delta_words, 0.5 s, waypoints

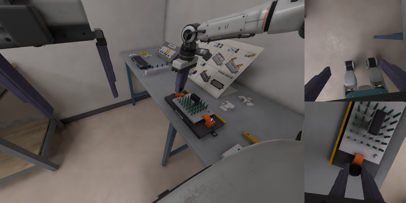R 152 333 462, 0 100 0, -78 0 -62, 29. L -158 156 175, 0 100 0, 90 0 44, 128. Base. Head -26 43. Camera 405, 0 68 73, 100 0 0

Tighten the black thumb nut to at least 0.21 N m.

R down 2 cw 61 close 3 L right 0 E501500
